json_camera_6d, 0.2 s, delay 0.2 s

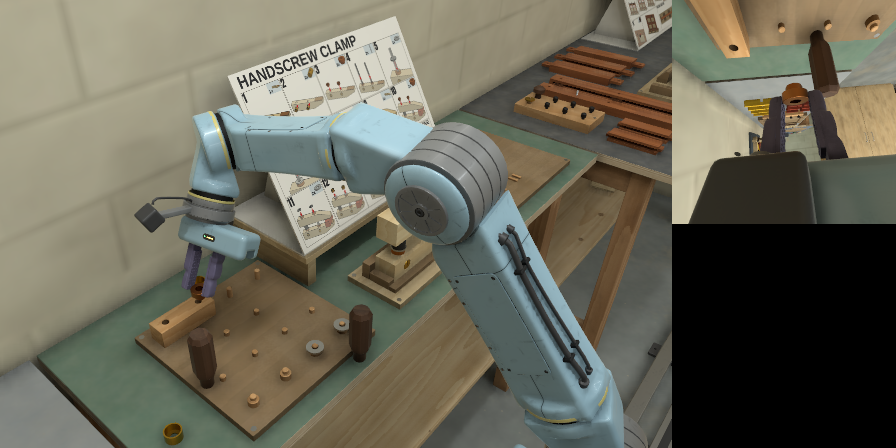R -194 77 821, -25 96 13, 88 28 -39, 23. Base. Camera 665, 0 -82 -57
{"arm": {"position": [-0.194, 0.077, 0.821], "rotation": [0.409, -0.017, 0.913, 0.879, 0.277, -0.388], "gripper": 0.023}, "base": [0.000, 0.000, 0.000]}

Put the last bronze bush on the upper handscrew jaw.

{"arm": {"position": [-0.107, 0.030, 0.843], "rotation": [0.050, -0.073, 0.996, 0.998, 0.028, -0.048], "gripper": 0.000}, "base": [0.000, 0.000, 0.000]}
